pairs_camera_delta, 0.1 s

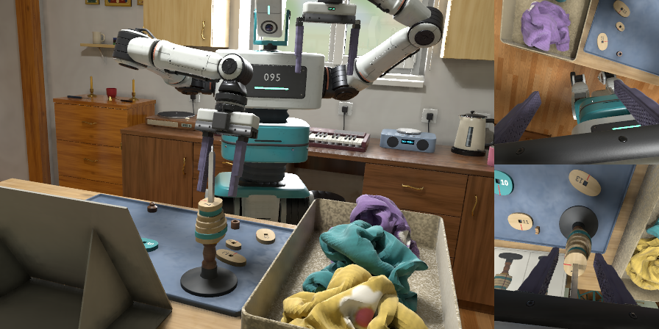R -64 52 993, -15 99 -4, 93 13 -34, 61. L 204 -251 1229, -4 97 25, -100 -2 -8, 128. Base. Camera 514, 4 -97 -25

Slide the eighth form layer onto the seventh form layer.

R: position x=+8 y=-9 z=+14 rotation rx=+0.3 ry=+0.1 rz=+0.0 | L: position x=+0 y=+0 z=+0 | base forward=+0 left=+0 turn_left=+0.0
